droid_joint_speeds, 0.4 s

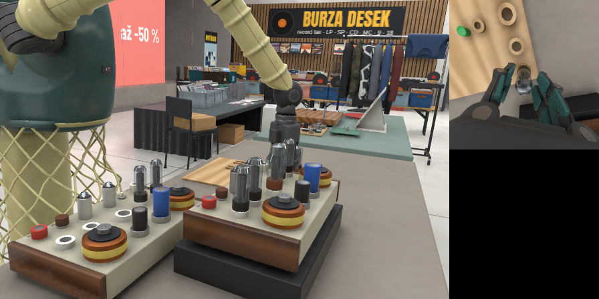R joints 116 2 20 82 -31 -40 -18, 846 -72 84, 0 0 -100, 76 -65 0, 45. Torso joints 723. Base. Camera 941 -1129 409, -25 94 -25, 96 27 4

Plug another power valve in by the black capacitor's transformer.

[0.00, 0.00, 0.00, 0.00, 0.00, 0.00, 0.00, 0.96, 0.000, 0.000, 0.000, 0.000]
